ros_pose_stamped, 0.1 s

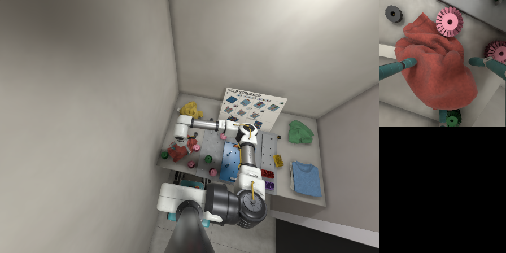R 338 109 847, 0 0 -100, -98 18 0, 111, tips 0 -62 200, 54 31 200, -54 31 200. Base. Camera 44 6 1919, 40 7 -92, 16 -99 0
pose: {position: {x: 0.3378, y: 0.1094, z: 0.8470}, orientation: {x: -0.642, y: 0.767, z: 0.000, w: 0.000}}
gripper: {position: 0.1109}
thumb: {thumb_x: 0.0000, thumb_y: -0.0621, thumb_z: 0.1997}
index: {index_x: 0.0536, index_y: 0.0306, index_z: 0.2000}
middle: {middle_x: -0.0536, middle_y: 0.0308, middle_z: 0.1997}
base: {forward: 0.0000, left: 0.0000, turn_left: 0.000}

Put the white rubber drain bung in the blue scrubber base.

gripper: {position: 0.1023}
thumb: {thumb_x: 0.0000, thumb_y: -0.0582, thumb_z: 0.1997}
index: {index_x: 0.0506, index_y: 0.0286, index_z: 0.2000}
middle: {middle_x: -0.0489, middle_y: 0.0281, middle_z: 0.1998}
base: {forward: 0.0000, left: 0.0002, turn_left: 0.000}
